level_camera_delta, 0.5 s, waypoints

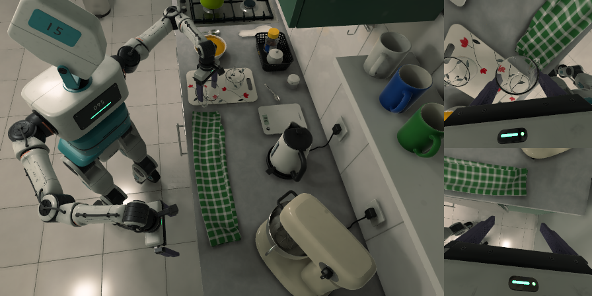R -110 1065 272, 31 95 5, 15 0 -99, 128. L -9 1125 959, 2 100 -1, -58 1 -81, 95. Camera 1237, 5 86 50, 100 -5 0

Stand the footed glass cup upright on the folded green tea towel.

R500500500500500500500 L531497298473517469494
